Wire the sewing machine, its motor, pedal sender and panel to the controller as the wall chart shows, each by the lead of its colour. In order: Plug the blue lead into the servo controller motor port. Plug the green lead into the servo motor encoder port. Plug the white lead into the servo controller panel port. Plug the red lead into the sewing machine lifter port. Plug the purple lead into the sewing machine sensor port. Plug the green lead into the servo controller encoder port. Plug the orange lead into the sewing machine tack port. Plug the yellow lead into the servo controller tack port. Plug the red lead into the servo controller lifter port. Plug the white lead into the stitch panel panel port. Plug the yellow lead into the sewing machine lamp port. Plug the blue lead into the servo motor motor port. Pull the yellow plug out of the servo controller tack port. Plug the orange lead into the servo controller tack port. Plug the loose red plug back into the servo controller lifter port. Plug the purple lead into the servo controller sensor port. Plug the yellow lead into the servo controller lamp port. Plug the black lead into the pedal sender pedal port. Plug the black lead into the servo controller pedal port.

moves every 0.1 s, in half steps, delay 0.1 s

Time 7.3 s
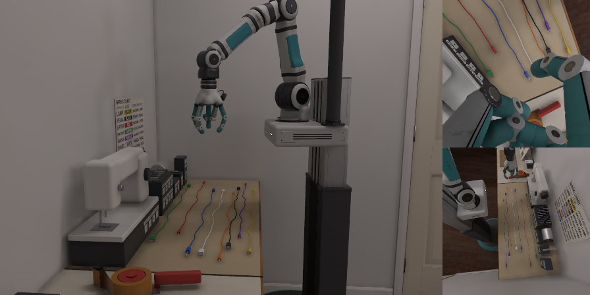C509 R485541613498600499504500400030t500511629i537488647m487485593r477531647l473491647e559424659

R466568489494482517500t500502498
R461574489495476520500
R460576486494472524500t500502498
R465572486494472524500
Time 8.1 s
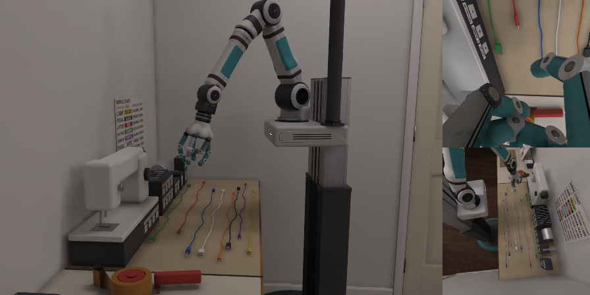C509 R470570606473596488540499408030t500510630i537488647m486485593r477531647l473491646e542430649

R481544485498470519500
R485540485498468519500
R486536483498468519500
R490534484499468517500
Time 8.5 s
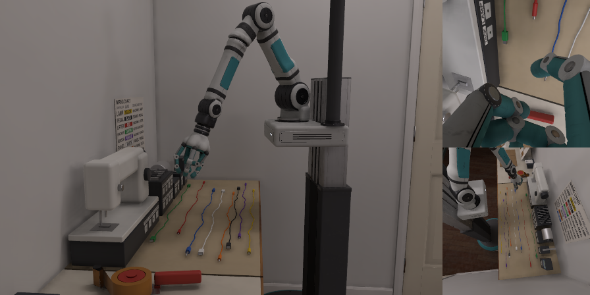C509 R465580602465591480560505420030t500510630i537488647m486485593r477531647l473491646e534435644

R492534483500468515500
R496532480500468515500
R496532479498468514500
R499530478498466514500
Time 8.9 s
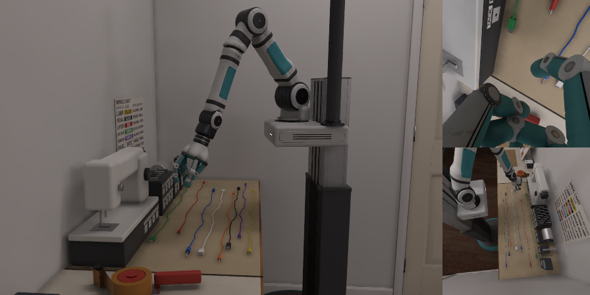C509 R463587597461587471576513436030t500510630i537488647m486485593r477531647l473491646e527440640

R501528478498466514500
R504528477498468514500
R504530476499468513500
R504528476499466513500
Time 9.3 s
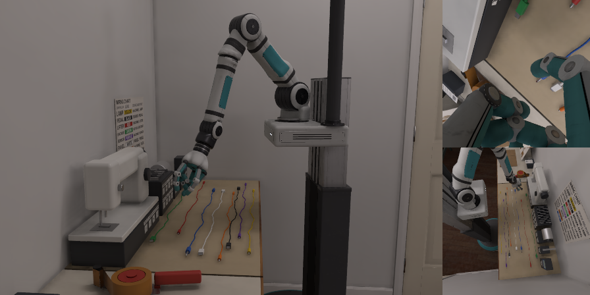C509 R463594592461583460588520456030t500510630i537488647m486485593r477531647l473491646e521446637

R506528476499466513500
R508526477499466513500
R511526476499466513500
R511526476500468511500
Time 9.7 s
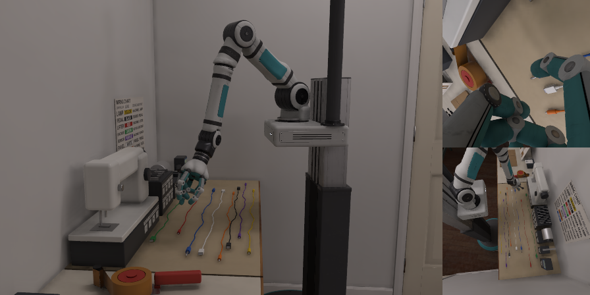C509 R464600586465580451594529480030t500510630i537488647m486485593r477531647l473491646e515453634

R511528476500468511500
R512526477499466513500
R512524479499466513500
R513526480500466511500
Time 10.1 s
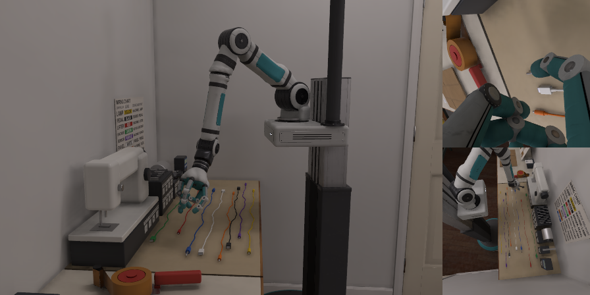C509 R467607579472577442592538506030t500510630i537488647m486485593r477531647l473491646e509461631

R513528482500466511500
R513530482500466511500
R512532483500466511500
R511534485501466513500
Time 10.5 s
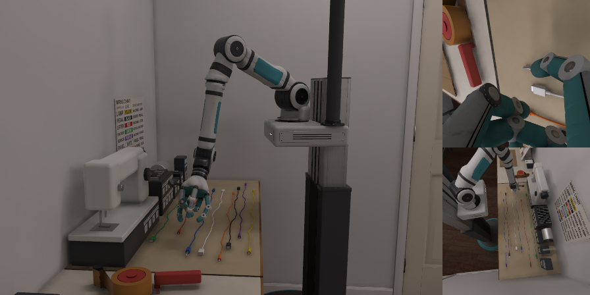C509 R469613575480575437586544526030t500510630i537488647m486485593r477531647l473491646e506467629

R509536489501468513500
R508538493500470511500
R505538494500472511500
R502538496502474510500
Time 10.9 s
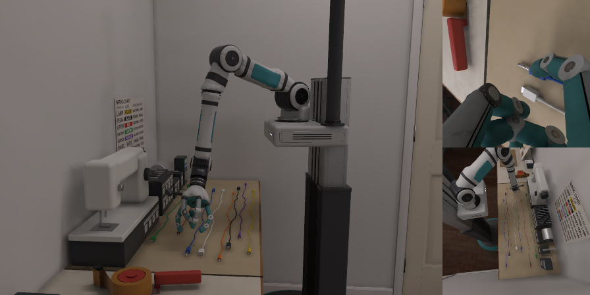C509 R471622572490574434572552547030t500510630i537488647m486485593r477531647l473491646e501478628

R498538499501480507500
R495534502500488504500
R496528505501494503500
R498514505
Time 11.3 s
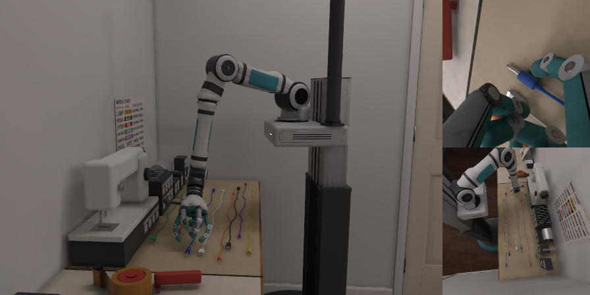C509 R470630572494575434565553555030t500510630i537488647m486485593r477531647l473491646e498485627

hold
R501498503499500502500
hold
hold
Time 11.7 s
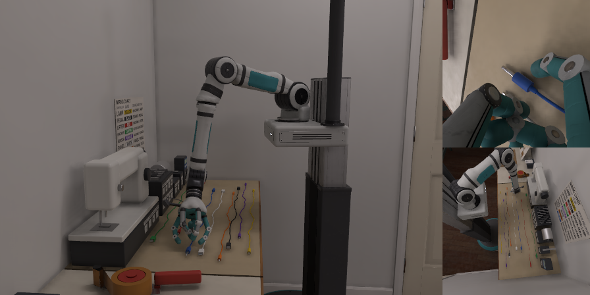C509 R469631572494574434564554555029t500510630i536488647m486485593r478531647l473491646e498486628

hold
hold
Ri498501500r501498500
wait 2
Ri498501500r501499500
Rr501499500
hold
Ri498500499r501499499
Rr501499499
Ri498500499r501499499
Ri498501499r501499499
R502500501t500511487i490504496m501498500r506491496
R499516497t500511488
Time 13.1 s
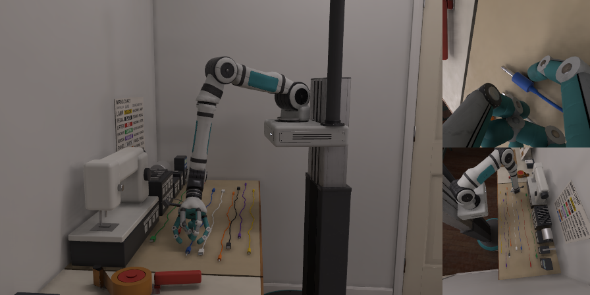C509 R469631572494574434564554555027t500510629i532490646m486485593r480527645l473491646e498486628

R497534497t500511488i490503496r506492496
R498534499t500511488i490503495r506492495
R500524500i491503495r506492495
R502514501t500511485i491503495r506492495
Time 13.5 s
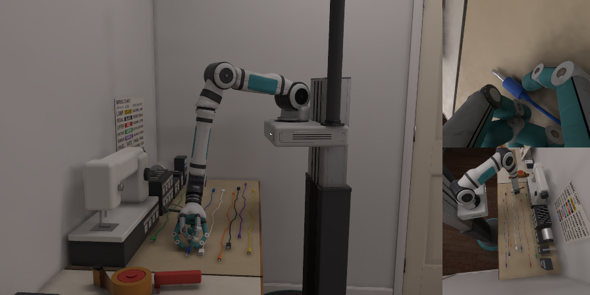C509 R469637572494574434564554555022t500514627i521493641m486485592r487518641l473491646e496491627

R504510502t500508488i491503494r506493494
R502508501t500507491i491503494r505493494
R502508501t500507491i492503494r505493494
R504506502i492503494r505493494
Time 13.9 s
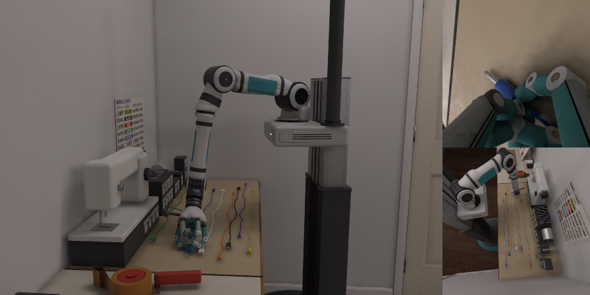C509 R469640572494574433564554555017t500518622i510496634m486486593r492509634l473491646e496495626

Rt500508489i493504494r506495494
Rt500510486
hold
R503498503
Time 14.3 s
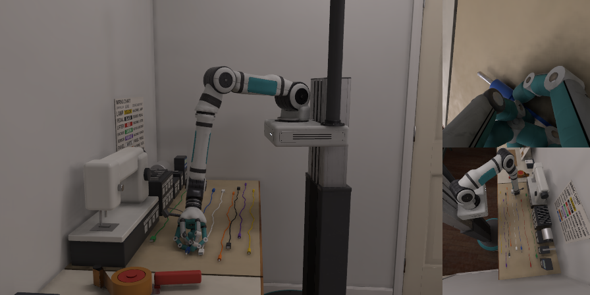C509 R469640571494574434564554555017t500518620i509495634m486486593r492508634l473491646e496495626

R503492503t500510487r505496495
R503484503
R504476502
R502472501
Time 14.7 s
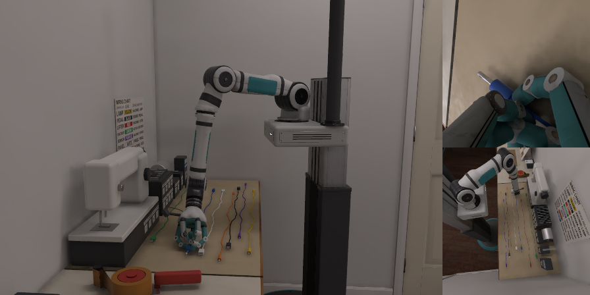C509 R469638572494575434564554555016t500519620i508497632m486486593r494507632l473491646e496492626

R502474501
R504484502
R502492501
hold
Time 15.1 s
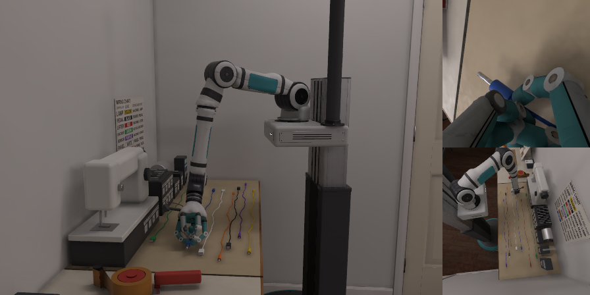C509 R469634572494574434564554555016t500519621i508497632m486486592r494507632l473491646e497489627

hold
R500480509500502500500
R500462520500504500500
R500458544500512500500r505495494
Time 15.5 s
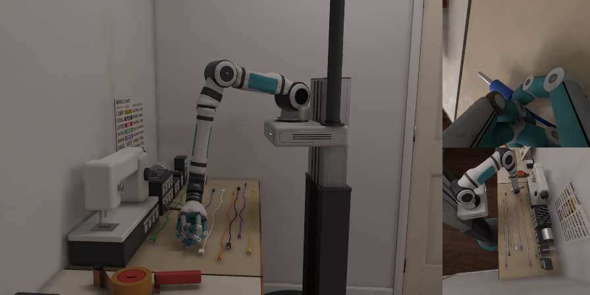C509 R469633572494575434564554554016t500519620i508497632m486486593r494507632l473491646e497488627

R501466571503520499500
R501476590503526499500
R502484602503530499500
R502490608503532499500
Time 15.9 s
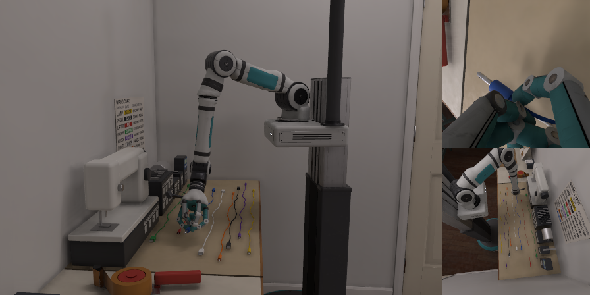C509 R469626585485575436571553546016t500519621i508497632m486486592r494507632l473491646e497479634

R501492610504534500500
R499492609505536498500
R500494607503536497500
R498496607503538497500
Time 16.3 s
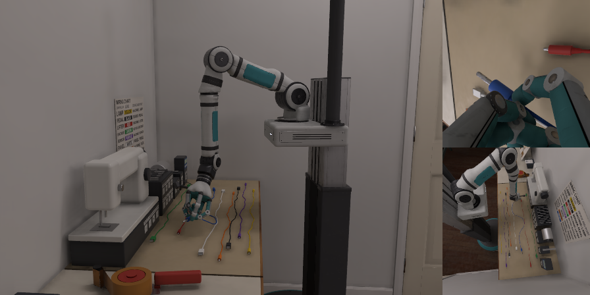C509 R468624612469577445582551526016t500519619i508497632m486486592r493507632l473491646e494474650

R498498607505538498500
R501500606505538498500
R501500601503538497500
R499498600503538497500
